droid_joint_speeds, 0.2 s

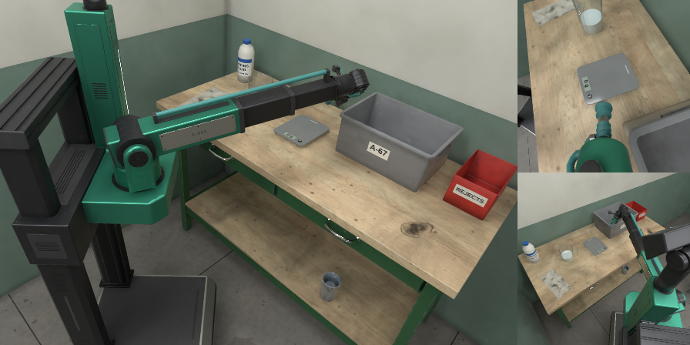R joints -22 97 162 147 42 -102 80, 712 397 1119, -34 56 -75, 80 59 8, 40. Torso joints 668. Camera 356 -977 1848, 6 78 -62, 100 -3 6

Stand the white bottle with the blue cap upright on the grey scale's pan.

[-0.41, 0.05, 0.073, 0.074, -0.38, 0.00, 0.08, 0.00, 0.000]
